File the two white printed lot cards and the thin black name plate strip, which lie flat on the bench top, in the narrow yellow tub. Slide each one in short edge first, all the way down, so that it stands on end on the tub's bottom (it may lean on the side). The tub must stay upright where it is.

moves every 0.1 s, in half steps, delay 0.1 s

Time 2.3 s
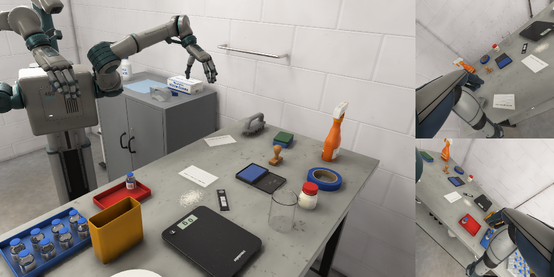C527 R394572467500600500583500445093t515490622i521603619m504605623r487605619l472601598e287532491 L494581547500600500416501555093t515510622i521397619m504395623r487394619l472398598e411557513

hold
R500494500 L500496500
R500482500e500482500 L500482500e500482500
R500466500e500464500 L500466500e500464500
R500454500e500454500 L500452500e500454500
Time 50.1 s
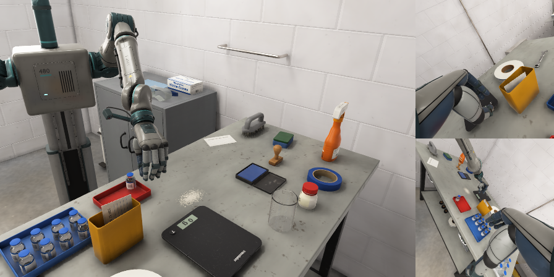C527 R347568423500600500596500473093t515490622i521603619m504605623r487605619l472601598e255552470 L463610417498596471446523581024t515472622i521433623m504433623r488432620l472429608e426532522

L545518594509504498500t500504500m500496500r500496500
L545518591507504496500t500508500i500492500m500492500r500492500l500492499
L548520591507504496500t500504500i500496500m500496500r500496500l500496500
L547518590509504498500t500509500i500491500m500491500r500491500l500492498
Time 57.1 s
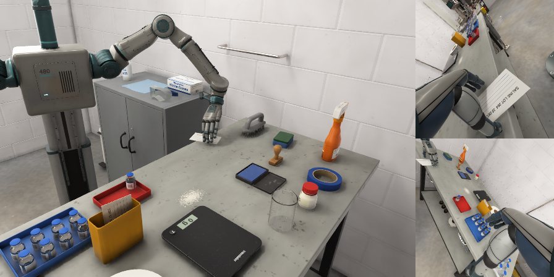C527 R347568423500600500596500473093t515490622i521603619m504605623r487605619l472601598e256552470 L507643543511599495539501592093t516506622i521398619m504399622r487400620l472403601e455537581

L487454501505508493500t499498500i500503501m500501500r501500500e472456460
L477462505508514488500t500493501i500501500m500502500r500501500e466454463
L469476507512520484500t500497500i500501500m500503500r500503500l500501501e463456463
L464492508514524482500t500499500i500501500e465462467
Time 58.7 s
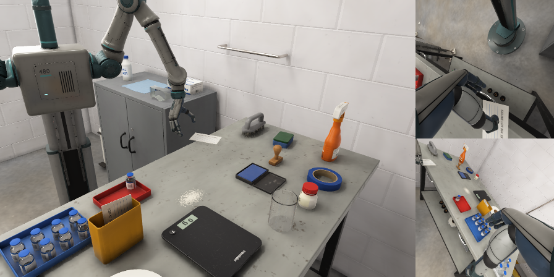C527 R347568423500600500596500473093t515490622i521603619m504605623r487605619l472601598e256552470 L479637551563578505570441541068t515493622i521410623m504409623r488409619l472409603e428511564

L481514506515524481500t500493500i500506500m500505500r500505500l500503501
L498520504515524481500t500499500m500505500r500505500
L516524499514526479500t500494500m500505500r500505500l500506502
L527526497514526479500t500494500i500504500m500505500r500505500l501508502
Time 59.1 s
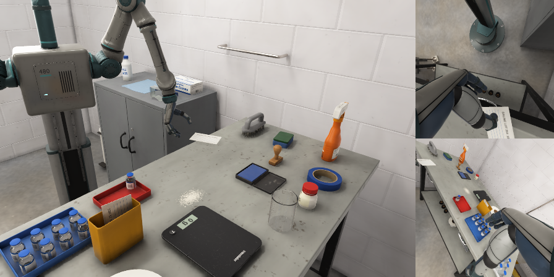C527 R346568423500600500596500473093t515490622i521603619m504605623r487605619l472601598e256552470 L477640552575567500565427520058t515489622i521418623m504415623r488417619l472413605e427510565

L531526496515526478500t500493500i500506500m500505500r500505500l501508502
L530526497514524479500t500499500m500505500r500505500l500504501
L526524496512522481500t500501500m500505500
L520518495509516486500t500500499
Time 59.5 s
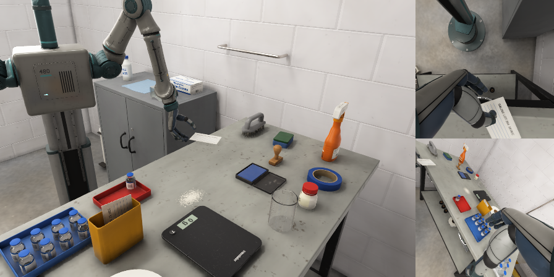C527 R347568423500600500596500473093t515490622i521603619m504605623r487605619l472601598e255552470 L484645551583555492555417500046t515483622i521423623m504421623r488423619l472421607e434515558

L513510496506510492500t500498500
L506504500502506496500t500496499i500503500m500502500
Lt501488497i500507499m500504499
L499500501500500500500t500499500i500499500m500499500
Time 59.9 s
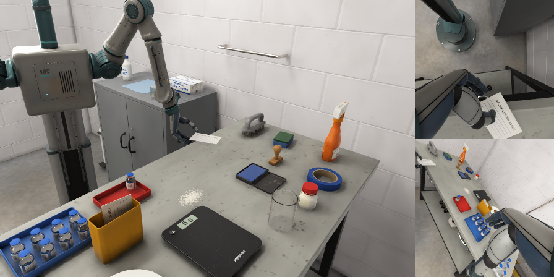C527 R347568423500600500596500473093t515490622i521603619m504605623r487605619l472601598e256552470 L486647550586550488550414493040t515481622i521426623m504425623r488424619l472421607e436519552

Lm500498500
L501500499t499499501i500502500m500505500r500506500l500506501
L507502496t500492500i500510500m500511500r500511500l500511501
L513502496t500496499i500501500m500501500r500505500l500505500e502506487
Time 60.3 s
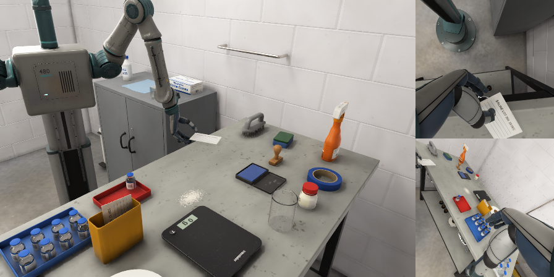C527 R347568423500600500596500473093t515490622i521603619m504605623r487605619l472601598e256552470 L487647550586550488550414493035t515477622i521427623m504428623r488427619l472425608e436519552

L510502496t501487496i500505499m500501499r500504500l501504500
L506502497t500498500i500504500m500505500r500505500l500503500
Li500502500m500504500l500506500
Lt499502502i500502500m500503500r500505500l500504500
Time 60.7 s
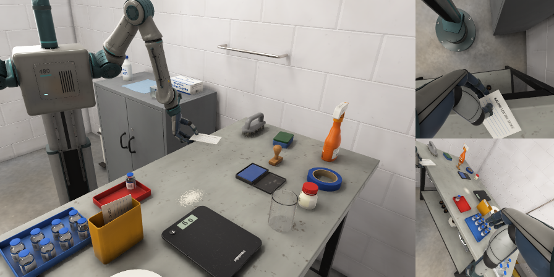C527 R347568423500600500596500473093t515490622i521603619m504605623r487605619l472601598e255552470 L488648550586550488550414493020t515469620i521434623m504434622r488435619l472432608e437520550

L500498500t500499501i500503500m500504500r500505500l500506500e493500490
L500496500t500497500i500503500r500505500l500505500
Lt500496500i500503500m500504500r500505500l500506500
Lt500496500i500504499m500504500r500505500l500506499
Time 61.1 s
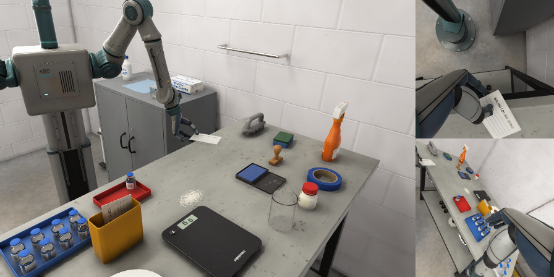C527 R347568423500600500596500473093t515490622i521603619m504605623r487605619l472601598e255552470 L488647550585550488550414493017t515469622i521437623m504438622r488441619l472439608e436520549

L501500501t500496500m500504500r500505500l500506499
Lt500496500m500504500r500505500
Lt500496500m500504500l500501500
Lt500496500i500499500m500504500
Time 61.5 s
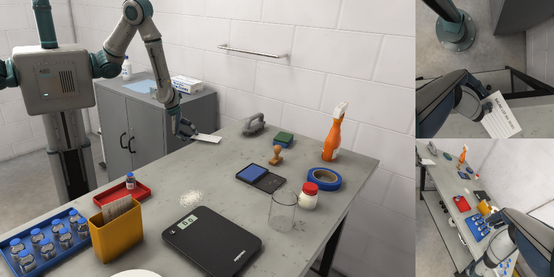C527 R347568423500600500596500473093t515490622i521603619m504605623r487605619l472601598e256552470 L489647550585550488550414493007t515464622i521440622m504443623r488448620l472445607e436520549

Lt500496500m500504500
L500498500t500496500i500498501m500504500l501501500
Lt500498499i500496501m500501500r500496500l501499500
L500498500t501488494i500502499m500503498l500497500e493500490
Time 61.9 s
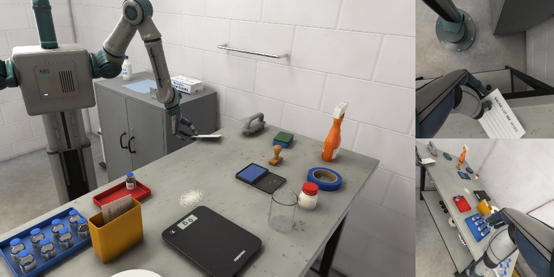C527 R347568423500600500596500473093t515490622i521603619m504605623r487605619l472601598e256552470 L489647550586550488550414493004t516460622i521437623m504446623r488448620l473445607e436519549

L500498500t503478488i500509497m501506496
Lt503476487i500512496m501509495
Lt502480490m501512494
Lm501513493r500506498
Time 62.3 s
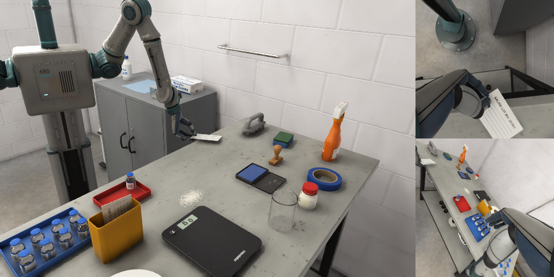C527 R347568423500600500596500473093t515490622i521603619m504605623r487605619l472601598e256552470 L489646550586550488550414493000t517454619i521441621m504444623r488444620l472443608e435519548

Lm501514493
L501492499t501482490
L503476497499498501500r501503499
L512458489494492503500
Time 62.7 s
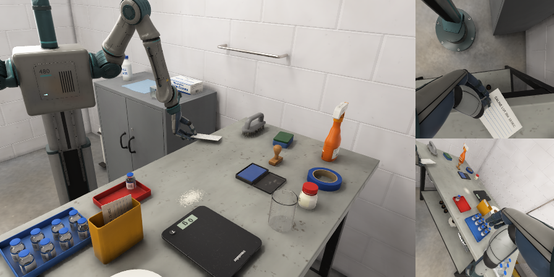C527 R347568423500600500596500473093t515490622i521603619m504605623r487605619l472601598e256552470 L489645550586550488550413493000t518454619i522441621m508445623r487447619l472443608e434519548

L527444476490486504500r500499500
L540440464486480505500
L549444456481474506500r500501500l500501500
L555450450477470507500
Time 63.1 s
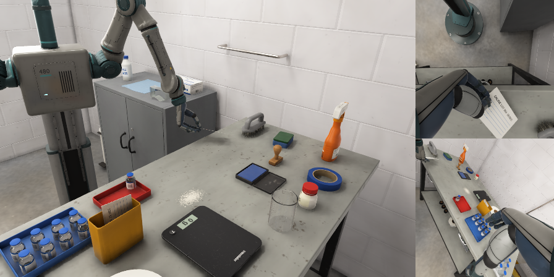C527 R346568423500600500596500473093t515490622i521603619m504605623r487605619l472601598e256552470 L496632543585552495552416511000t518454619i522441621m508446623r488447619l472443608e428512557

L558452450477470507500
L558452450478472506500t499482491m497513493r500499500
L555452450478472506500
L553450449477470507500
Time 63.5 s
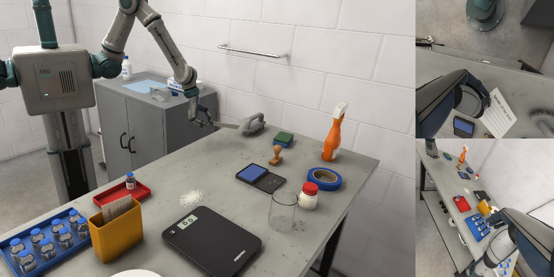C527 R347568423500600500596500473093t515490622i521603619m504605623r487605619l472601598e256552470 L507623534583556504552421533000t517454619i521440621m503447622r488448619l472443607e429512560

L555452447477470507500i499511497m503510495r500502499
L546454444476472506500
L528458442476474506500
L504464439473476506500t499482491i500512496m503511494l500501500
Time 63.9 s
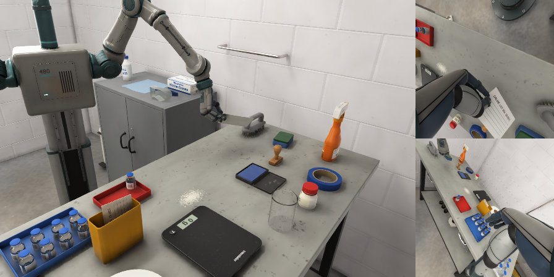C527 R347568423500600500596500473093t515490622i521603619m504605623r487605619l472601598e255552470 L518613523578562511546432557000t517454619i521440622m502448622r488449618l472443607e432514560

L483472437470476503500
L469476436469476501500
L465478435469478501500t497482490m499512493
L466480433469478501500
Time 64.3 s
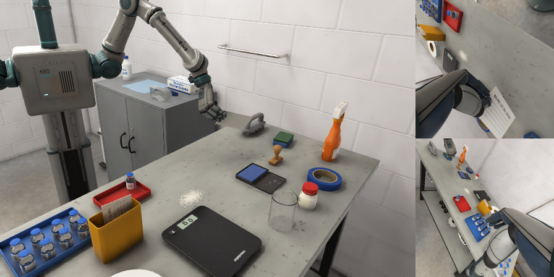C527 R347568423500600500596500473093t515490622i521603619m504605623r487605619l472601598e256552470 L514607509574566511535448578000t519454620i521440622m507448622r488450618l472444607e430513559

L468480432469478501500
L468478432469480501500
L468476432470480503500t495482490m498512493
L466478433470478503500
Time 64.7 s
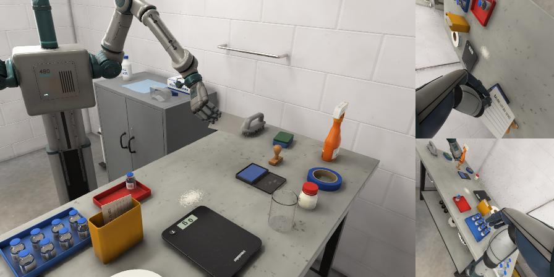C527 R347568423500600500596500473093t515490622i521603619m504605623r487605619l472601598e256552470 L507602494572569508521468592000t519454620i521440622m507448622r488450618l472444607e427511557

L466480433469478501500
L465478432469478501500
L465478432470478503500
L465478432469478501500t496483491e488500481
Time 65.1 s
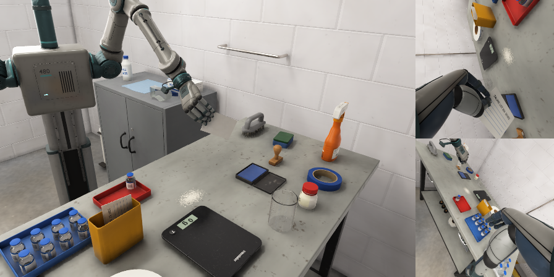C527 R347568423500600500596500473093t515490622i521603619m504605623r487605619l472601598e256552470 L500598479570571504504490599000t518454620i521440622m505448622r488450618l472444607e423510553

L466478433469478501500
L466480436470480503500
L465480435469480501500
L466482433469478501500
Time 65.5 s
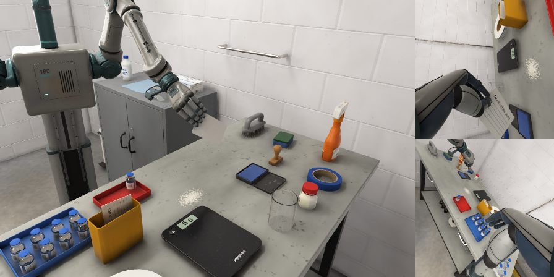C527 R347568423500600500596500473093t515490622i521603619m504605623r487605619l472601598e256552470 L493593464569572499488513598000t518454620i521440622m505448622r488450618l472444607e419511548

L466480430469478501500t495483491
L469482431470478503500
L472482434470480506500
L477486437474482513500e494518467
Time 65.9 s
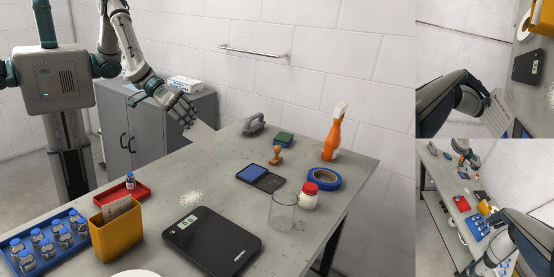C527 R347568423500600500596500473093t515490622i521603619m504605623r487605619l472601598e256552470 L486589449568573494471534590000t518454620i521440622m505448622r488450618l472444607e415513539

L483490440478486520500
L490494444480488526500t494484492m500513493
L494494446482490530500
L497496446483492532500
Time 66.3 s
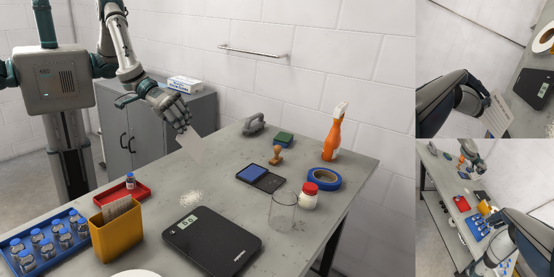C527 R347568423500600500596500473093t515490622i521603619m504605623r487605619l472601598e256552470 L483588436557582488455542579000t517454620i521440622m505448622r488450618l472444607e415517532

L495496445484492533500
L497498443483492535500
L498498445483490532500
L498498445483490532500
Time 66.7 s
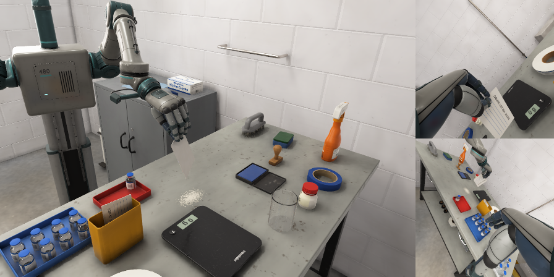C527 R347568423500600500596500473093t515490622i521603619m504605623r487605619l472601598e255552470 L481587423536591480440539570000t517455620i521441622m505448622r488450618l472444607e424523529

L497498446483492532500
L500500446481492533500
L500502446480490532500
L498502445483490532500
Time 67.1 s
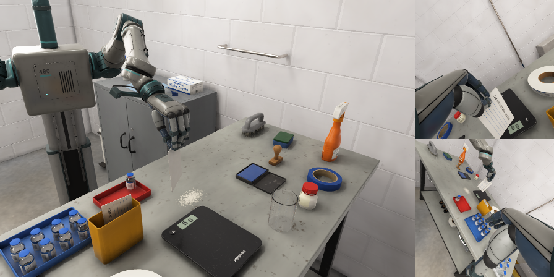C527 R347568423500600500596500473093t515490622i521603619m504605623r487605619l472601598e255552470 L480587411515594470427531560000t517455620i521441622m505448622r488450618l472444607e431534524

L498500448484492530500t493483491
L498500456485494525500
L500500470488494516500
L499500484492496510500
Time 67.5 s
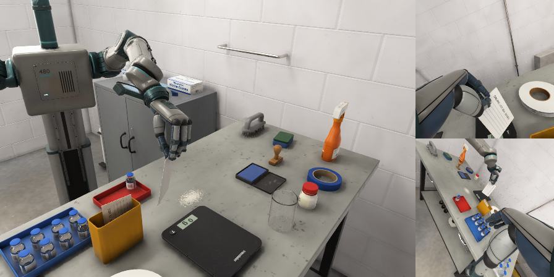C527 R347568423500600500596500473093t515490622i521603619m504605623r487605619l472601598e256552470 L480588401498592460418522553000t517455620i521441622m505448622r488450618l472444607e434547517

hold
hold
hold
L490496495500506497500
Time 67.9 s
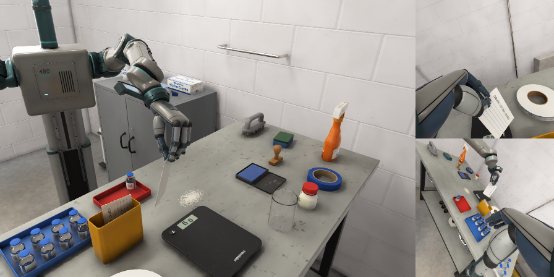C527 R347568423500600500596500473093t515490622i521603619m504605623r487605619l472601598e256552470 L480587399496591458417520551000t517455620i521441622m505448622r488450618l472444607e433550515

L479494492500512494500
L461492487499518490500
L447488483499526487500
L437488482499532484500
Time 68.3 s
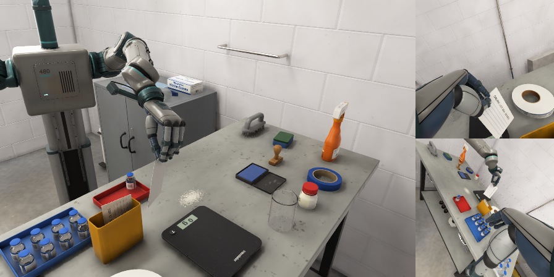C527 R347568423500600500596500473093t515490622i521603619m504605623r487605619l472601598e256552470 L472586397497591458426526562000t517455620i521441622m505448622r488450618l472444607e433547516

L436490480498534483500
L434490481498532483500
L434488481498532483500
L438492486499530484500m501514492
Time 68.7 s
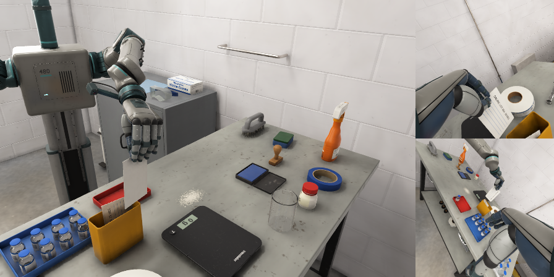C527 R347568423500600500596500473093t515490622i521603619m504605623r487605619l472601598e256552470 L460584393498591458445534576000t517455620i521441622m505448622r488450618l472444607e433545517

L450496489499526487500
L469502493499516493500
L485516495499508499500e497500497
L497536497500504500500
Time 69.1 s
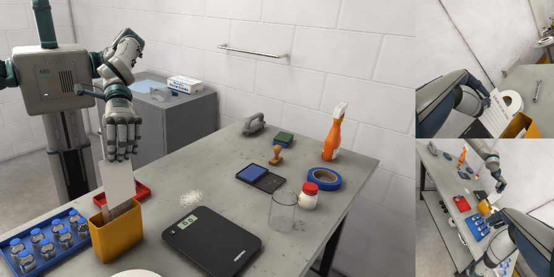C527 R347568423500600500596500473093t515490622i521603619m504605623r487605619l472601598e256552470 L451583390499591458460538583000t516455620i521441622m503449622r488450618l472444607e433545517

L500554497
L503568497
L500572497
L501568499
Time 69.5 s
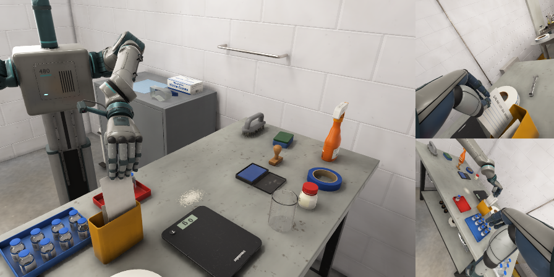C527 R347568423500600500596500473093t515490622i521603619m504605623r487605619l472601598e255552470 L450598390499591458461538584000t516455620i521441622m502449622r488450618l472444607e433549515

L501560499
L501546499
L501534501
L501526501m503514491
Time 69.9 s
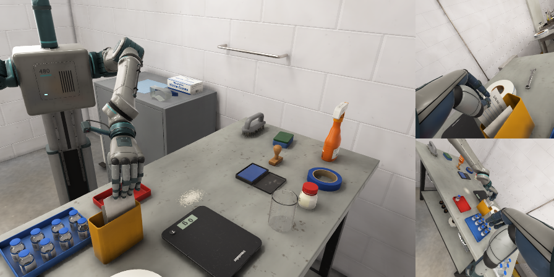C527 R347568423500600500596500473093t515490622i521603619m504605623r487605619l472601598e255552470 L451607390499591458461538584000t516455620i521441622m502449622r488450618l472444607e432552514

L501524501
L501522501
L503520503
L501520501
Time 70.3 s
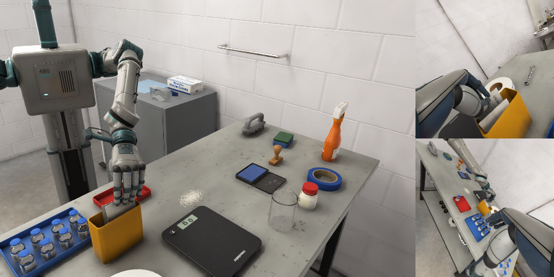C527 R347568423500600500596500473093t515490622i521603619m504605623r487605619l472601598e255552470 L451613390499591458461538584000t516455620i521441622m503448622r488450618l472444607e432554513

L501520501
L501516501
L500508500
L500508500
